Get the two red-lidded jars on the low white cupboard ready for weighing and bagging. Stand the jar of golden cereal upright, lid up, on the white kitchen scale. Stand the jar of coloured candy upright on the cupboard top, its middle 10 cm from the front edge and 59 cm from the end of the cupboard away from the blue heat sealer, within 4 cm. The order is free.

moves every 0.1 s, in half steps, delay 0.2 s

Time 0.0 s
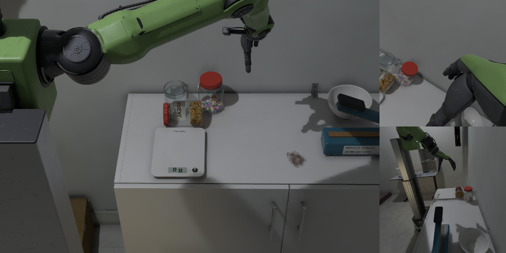C544 R537760597500600500503500600096t515488623i521606624m504606625r487607622e520662522

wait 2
R497498500503500500500
R496496499506500499500
R497496498507502500500
R496496495510504500500
R495494494514504500500
R493494493517506500500
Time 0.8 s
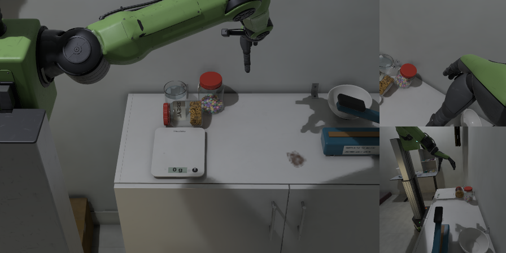C544 R536760597501600504504496600096t515488623i521606624m504606625r487607622e521663520

R492494494519506501500
R489494495520508499500
R489496495523508499500
R490498498523508499500
R490498500522510500500
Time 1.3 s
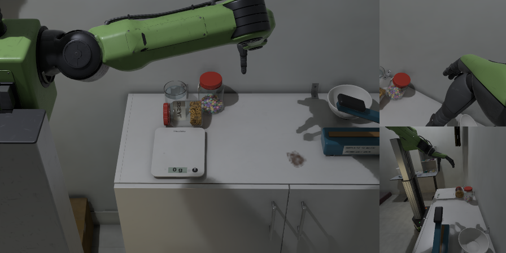C544 R534758596502598521510479597096t515488623i521606624m504606625r487607622e525669507

R489500502520510499500
R488502506520510499500t500501500i500499500m500499500r500499500
R489504509520510499500
R488504511517512500500
R488506514516512499500
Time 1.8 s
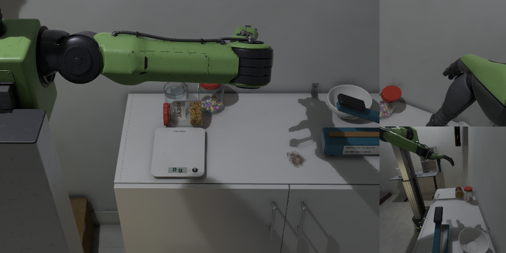C544 R532757598505592539519460590096t515489623i521605624m504606625r487606622e527686492

R487506518514512498500
R486508520511514498500
R487508522511516498500t500502501i500498501m500497500r500498500
R486508527508516499500t500500501i500500501m500499500r500500499
R485510531506516499500r500501500
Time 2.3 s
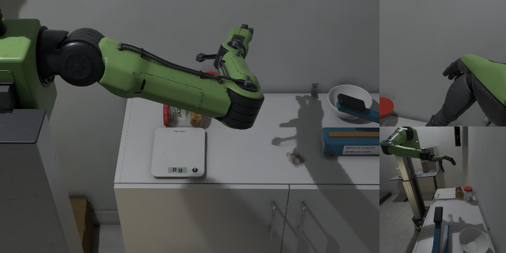C544 R529759602511586550529449581096t515489623i521605624m504605625r487606622e522708486

R483510535503516500500t500499500m500501500r500501500
R482510539500516500500t500501500i500499500m500499500r500498500
R483508542497518500500t500499500i500501499m500501500r500499500
R483508545493518503500
R482508546489516505500t500499500m500501500
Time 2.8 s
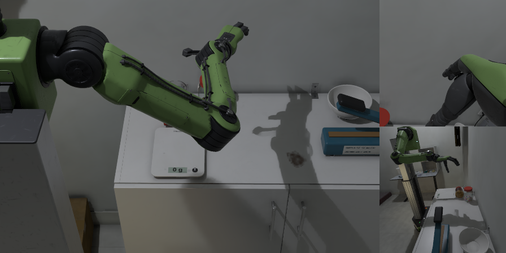C544 R526761610519584551539446575096t515489623i521602625m504604625r488605621e510730492

R482508546488514506500
R484508547485514507500
R484506547481512509500
R482504546480510511500
R483502545480508511500
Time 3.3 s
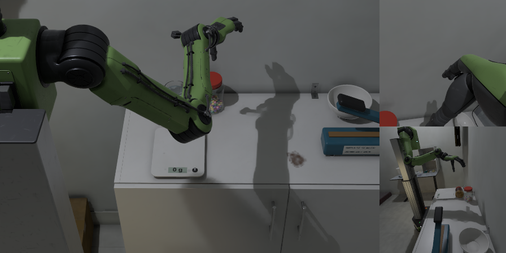C544 R521765623521591537553458573096t515489623i521600626m504605625r487605621e495743510

R485502543480506511500
R484504540479506512500
R485504536479504512500
R486502534482504512500t500501500i500504499m500499500
R489500529485502511500
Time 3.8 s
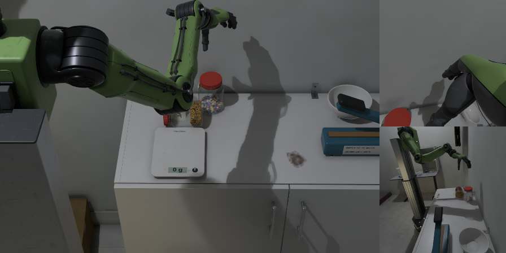C544 R515766634512598517562479576096t515489623i521600626m504605625r487605621e484741532

R490500525486502510500
R490500518489500509500
R492500514491500506500i500499500m500499500r500499500
R495500511494500505500i501500500
R494500508495500504500i500501500
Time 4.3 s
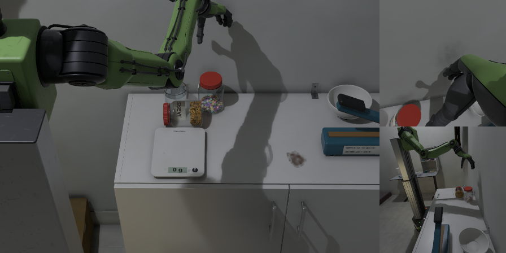C544 R512767640504600504564495576096t515490623i521604625m504604625r487605621e478733546

R495500507496500502500i500501500
hold
R499500502499500502500
hold
R500498500
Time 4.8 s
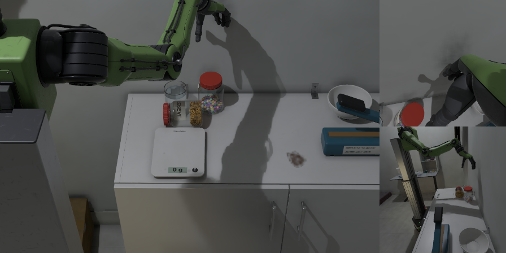C544 R511767642501600500564500577096t515490623i521604625m504603625r488604621e477729550

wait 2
R500504500
R500512500e500514500
R500526500e500528500
R500538500e500540500
R500546500e500544500
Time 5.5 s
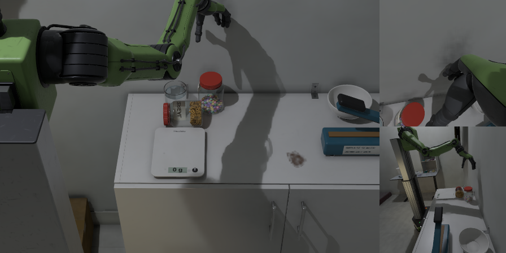C544 R511768642500600500564500577096t515490623i521604625m504603625r488604621e477730551

R500554500e498546499
R500552500e498544499
R500544500e500542500
R498540499e500542500
R498538499e500542500
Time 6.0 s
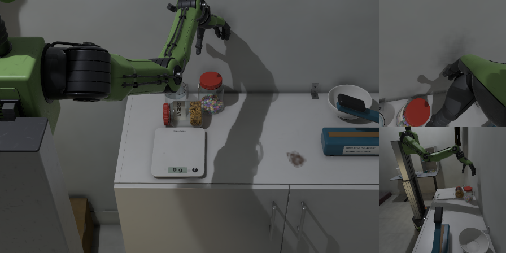C544 R511781642500600499564500577096t515490623i521604625m504603625r488604621e477741550

R500538500e500540500
R500540500e500540500
R500540500e500540500
R500538500e500540500
R499538502e500540500
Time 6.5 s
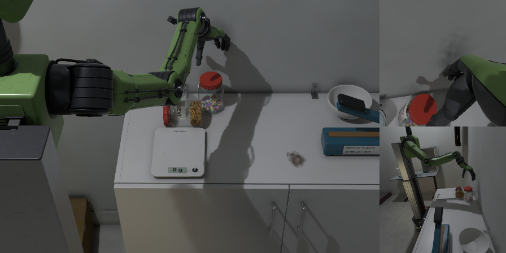C544 R511792642500600500564500577096t515490623i521604625m504603625r488604621e477752550

R500540500e500542500
R500542500e500542500
R500538500e500542500
R500528500e502540501
R500516500e502526501
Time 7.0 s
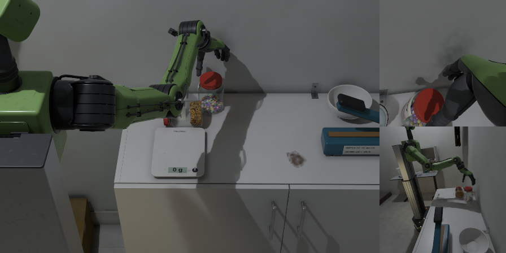C544 R511803642500600500564500577096t515490623i521604625m504603625r488604621e477763550

hold
hold
R498500499
hold
hold
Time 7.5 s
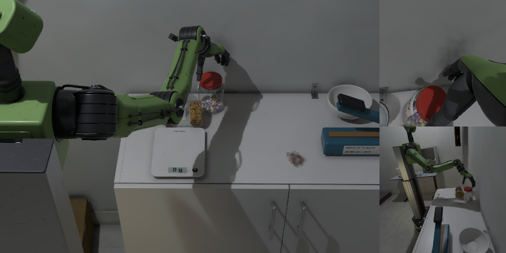C544 R511807642500600500564500577096t515490623i521604625m504603625r488604621e477769551

R500508500
R500514500
R500522500
R500526500500498500500
R500528500
R500526500500498500500
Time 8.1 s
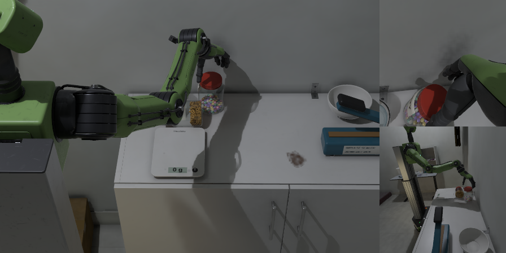C544 R511810642500600500564500577096t515490623i521604625m504603625r488604621e477769551

R500524500
R500520500
R500514500
R500510500500498500500
hold
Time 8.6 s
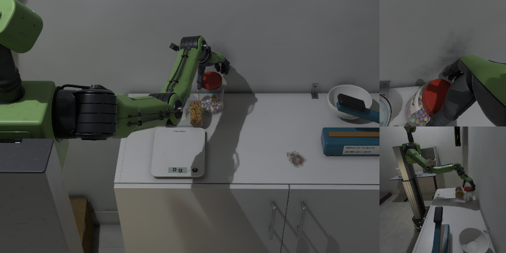C544 R511817642500600499563500578096t515490623i521604625m504603625r488604621e476770550

hold
hold
R498500499t500512501i500492500m500492500r500491500
Rt500515501i500489500m500488500r500487500
Rt500514501i500488500m500488500r500488500
Rt500504500i500490500m500489500r500495500
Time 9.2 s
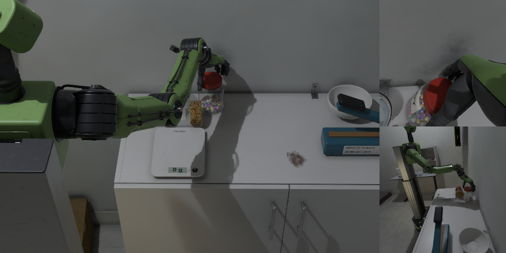C544 R511818642500600499563500578094t515492624i521601626m504602625r488602621e476770550

Rt500498500i500495500m500495500r500495500
Rt500508500m500499500r500495500
Rt501527498i500491500m500497499
Rt502542494i499483500m500492499
Rt503544492i499478499m500488499
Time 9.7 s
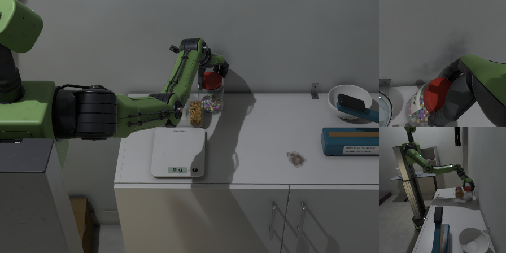C544 R511818642500600499563500578073t515501624i521588625m504589625r488588621e476770550

Ri499474498m500484499r500494500
Rt502539492
Rt501538492i500475498m501485498
Rt500537493i500477498m501487498
Rt500535494i499479499
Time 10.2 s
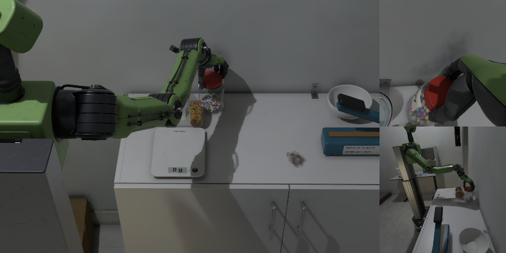C544 R511818642500600499563500578069t516507625i521590625m503591625r487585622e476770550

Rt499531495i499482499m501489499
R500498500t500539492i499477498m501487498r501495500
R500496500t500542491i499476498m501486498
R500492500t501542491
R500486500500502500500i498476498
R502480501
R502476501
R503474500500502500500
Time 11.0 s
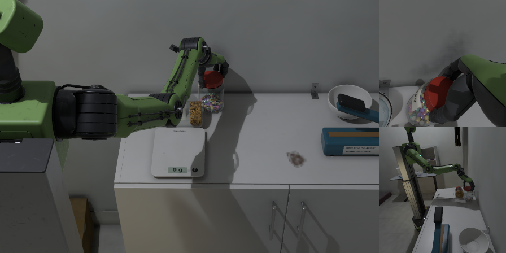C544 R511817642500600499563500578068t516506625i522589625m504591625r487585622e476770550

R507474497500504500500
R511478495500504500500
R513482495500504500500
R511486495500504500500
hold
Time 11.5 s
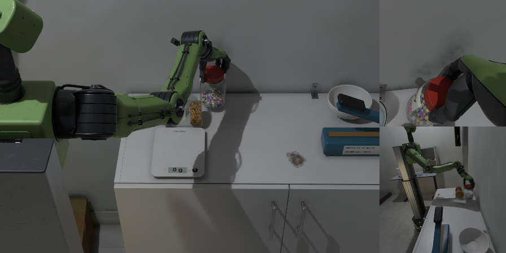C544 R513811642500600499565500576068t516507625i522589625m503591625r487585622e477769550

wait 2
R501498498
R508496496500502500500
R517494493500506500500
R525492488500510500500t500542491r501494499
R535492481500512500500
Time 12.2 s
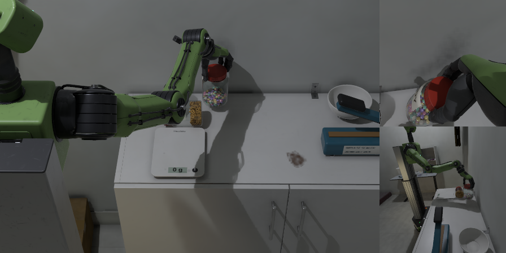C544 R515809641500600499566500575068t516507625i522589625m503591625r487585622e478768550

R541492473501516498500
R547494464500520500500
R553494459500522500500
R554494455500524500500
R553496452500526500500
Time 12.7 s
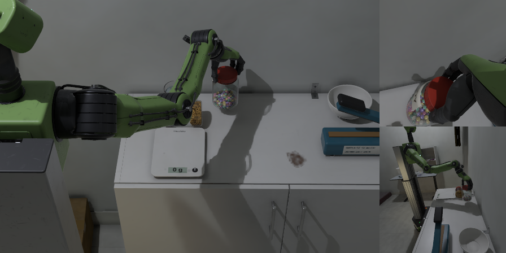C544 R525808635500600499576500565068t516507625i522589625m503591625r487585621e483767548

R553496452500526500500
R550494452500526500500
R547496450498526499500
R546496449498526499500
R543498449500526500500
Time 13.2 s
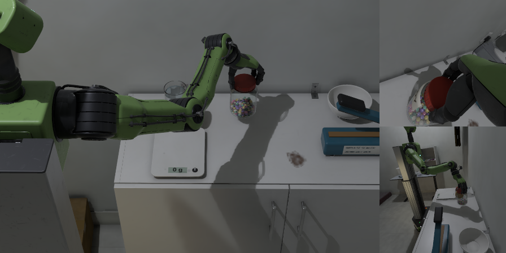C544 R540807623500600500589500545068t515507625i522589625m503591625r487585621e491767541

R543498452500528500500
R543498452500526500500
R542500451498526499500
R542500451498526499500
R540500453500528500500t500542491i498476498m502485499
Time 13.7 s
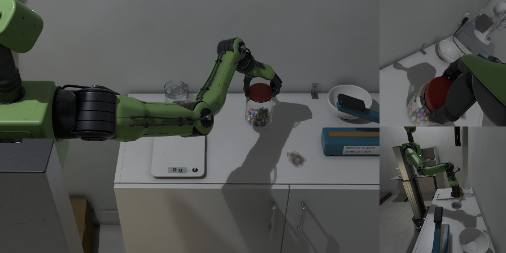C544 R552807610500600500598500522068t515507625i522589625m503591625r487585621e497766536

R541500455500528500500
R539500454500526500500
R540498453498526499500
R539500452498526499500
R540502450500526500500
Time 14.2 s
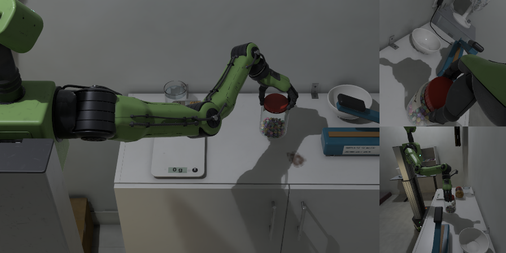C544 R562808599499600500600501499068t515507625i522589625m504591625r487585621e502763532

R540502450500526500500
R540506450500526500500
R540510447500524497500
R533516452498518499500
R529518459498512499500
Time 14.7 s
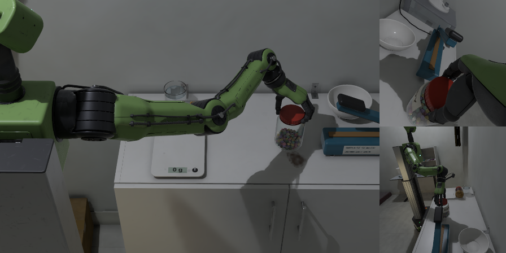C544 R574809586499600499597501475068t515507625i522589625m504591625r487585621e506759531

R520520472500506500500
R511522484
R503516495
R498510499500498500500
R497504500
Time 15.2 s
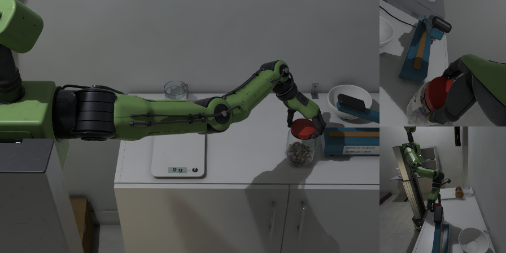C544 R582815575499600499593500463068t515507625i522589625m504591625r487585621e508757530

hold
hold
hold
hold
Rt502542491i497476498m502485498
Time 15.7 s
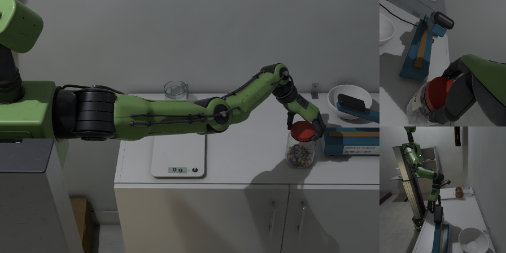C544 R582817575499600499593500464068t515507625i522589625m504591625r487585621e507758530

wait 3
R500500500
R500502500500498500500
R497504500
hold
R500502500
R500500500501498498500
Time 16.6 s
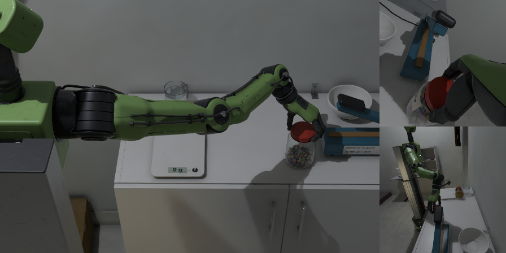C544 R582818575499600499593500464068t515507625i521589625m504591625r487585621e507758530

R500500500
R498500499
R498502499
hold
R500498500
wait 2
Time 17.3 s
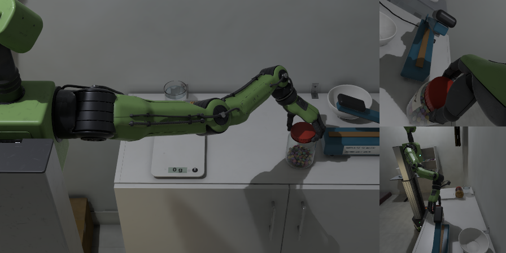C544 R582818575500600500594500465068t515507625i521589625m504591625r487585621e507758530

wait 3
R498500499t502536494i498479499m502488499r502495500
Rt500515499i499491500m501495500r501498500
Rt500499500i500501500m500501500r500501500
Rt500498500i500502500m500502500r500502500
Rt500498500i499503500m500503500r500503500
Rt500497500i499504500m500504500r500504500
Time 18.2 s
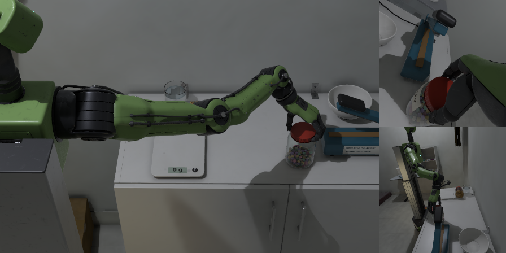C544 R582818575500600500594500465072t515504624i522590625m504592625r487585621e507758530

Rt500488499i499510500m500510500r500511500
Rt500487499i500512499m500512500r500512500
Rt500491500i500507500m500507500r500510500
Ri500501500m500501500r500507500
Rm500498500
Rr500502500
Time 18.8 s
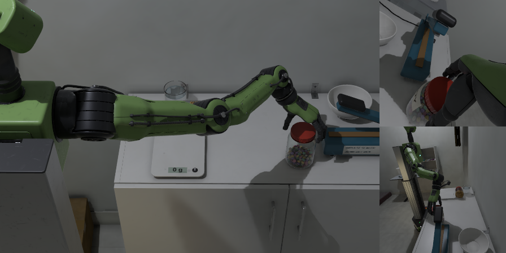C544 R582818575500600499594500465096t515492624i521603625m504604626r487598622e507758530

hold
hold
R498496499
R498490499499502502500i500503499r500501500
R498484499499504502500
R498476499500506500500t500499500i500504499m500501500
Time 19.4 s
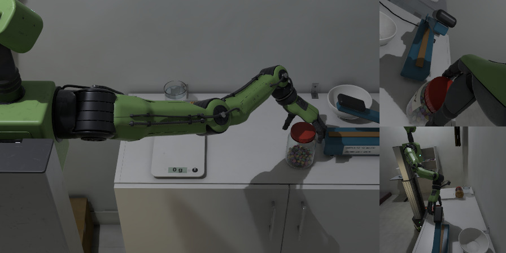C544 R582818575500600499594500465095t515491624i521599626m504603626r487603622e507758530

R500466500500508500500
R501458498500508500500i500504499m500502500r500501500
R494454505500508500500m500501500
R481454513t500499500m500501500r500502500
R463464528498496499500r500501500
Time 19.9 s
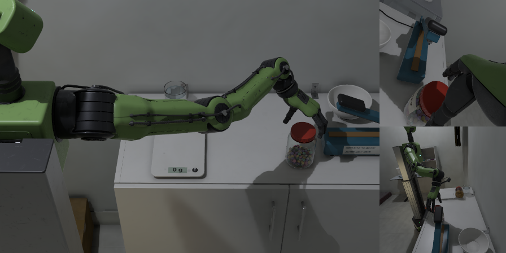C544 R582811575499600499592500460096t515490624i521603625m504604626r487604622e508756530

R449480535497486500500i500502500m500501500r500501500
R449496535494478501500t500499500m500501500
R455504529492472501500m500502500r500501500
R462508527490468500500i500502500
R466510525490468500500
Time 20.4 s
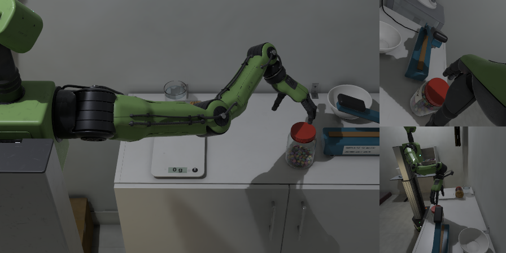C544 R572803582500600497594499466096t515489623i521604625m504605626r487606622e507759529

R466512525491468499500
R463512525493468500500
R462510527493468500500
R458508529493466500500
R453506528494466498500
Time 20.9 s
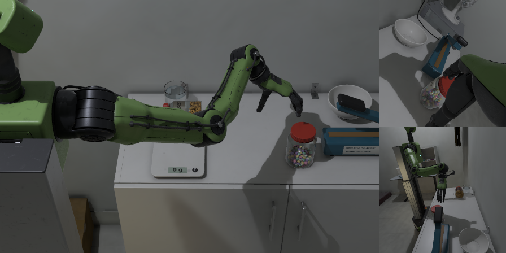C544 R562806588503599489600497496096t515488623i521604625m504606626r487607622e504766526

R452504527496468499500
R451504529496468499500
R449504530496468499500
R452504530497468498500
R453504528497468498500
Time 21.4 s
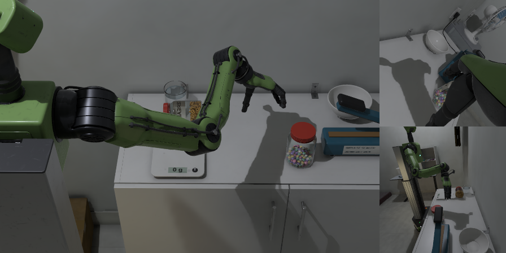C544 R550807595508599485596496527096t515488623i521604625m504606626r487607622e500771524

R452506527495466497500
R452506527495466497500
R450506526497468498500
R451506524497468498500
R452508523496468495500
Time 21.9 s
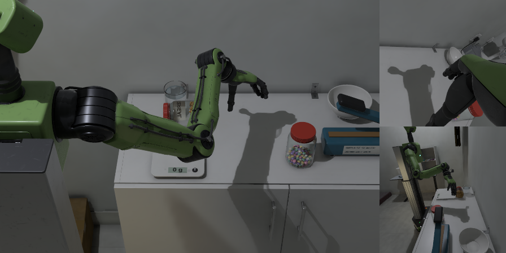C544 R539808602515598485585495553096t515488623i521604625m504606626r487607622e496776523

R453508526498468496500
R450506526498468496500
R448506525497466493500
R447504524497466493500
R444502524499468494500
